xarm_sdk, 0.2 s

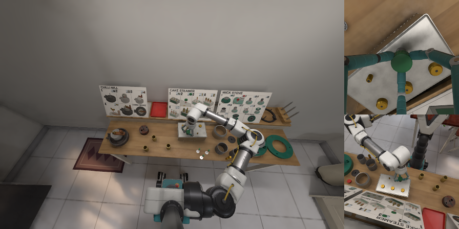R 490 -119 145, 5 1 -100, 91 41 5, 29, tips 0 -20 198, 18 10 199, -19 11 199. Base. Camera 72 -4 1078, 54 3 -84, 5 -100 0
arm.set_servo_cartesian([490.1, -119.4, 145.1, 177.4, 0.6, 114.3])
arm.set_gripper_position(140)
arm.move_thumb(0.0, -20.3, 197.9)
arm.move_index(17.7, 10.3, 198.6)
arm.move_middle(-18.8, 10.6, 198.6)
base.move(0.0, 0.0, 0.0)

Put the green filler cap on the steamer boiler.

arm.set_servo_cartesian([489.0, -119.0, 137.9, 177.4, 0.6, 114.3])
arm.set_gripper_position(68)
arm.move_thumb(-1.0, 3.3, 190.5)
arm.move_index(-16.8, -7.4, 182.6)
arm.move_middle(18.7, -9.9, 179.8)
base.move(0.0, 0.2, 0.0)
